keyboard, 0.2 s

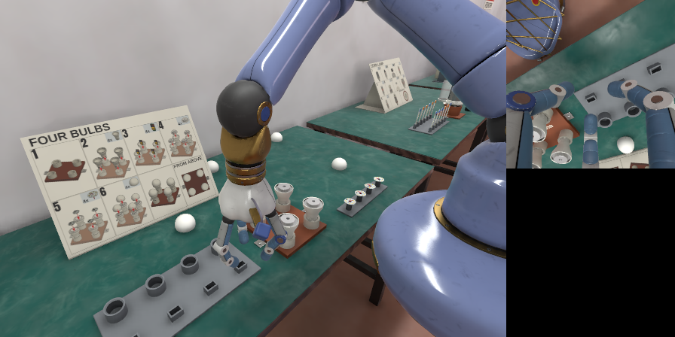R -15 354 361, -1 100 0, -96 -1 28, 46, tips 0 -31 147, 27 16 147, -27 16 147. Base. Camera 491, -1 47 88, 100 2 0

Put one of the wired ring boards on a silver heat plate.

> d30 f3 w35 q2
